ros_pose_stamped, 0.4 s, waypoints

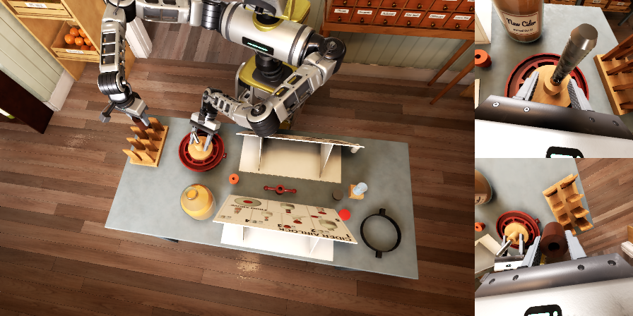R 485 -280 1092, 0 0 -100, 12 -99 0, 44. L 419 -106 930, 73 1 -68, 1 -100 0, 57. Base. Camera 716 323 1922, -30 -24 -92, -50 86 -7
right_pose: {position: {x: 0.4855, y: -0.2804, z: 1.0925}, orientation: {x: -0.998, y: -0.059, z: 0.002, w: 0.001}}
right_gripper: {position: 0.0444}
left_pose: {position: {x: 0.4187, y: -0.1061, z: 0.9304}, orientation: {x: -0.916, y: -0.004, z: -0.401, w: 0.001}}
left_gripper: {position: 0.0573}
base: {forward: 0.0000, left: 0.0000, turn_left: 0.000}

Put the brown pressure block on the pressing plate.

right_pose: {position: {x: 0.4854, y: -0.2804, z: 1.0926}, orientation: {x: -0.998, y: -0.059, z: 0.002, w: 0.001}}
right_gripper: {position: 0.0344}
left_pose: {position: {x: 0.4157, y: -0.1056, z: 0.9373}, orientation: {x: -0.917, y: -0.004, z: -0.399, w: 0.003}}
left_gripper: {position: 0.0640}
base: {forward: -0.0001, left: 0.0000, turn_left: 0.000}
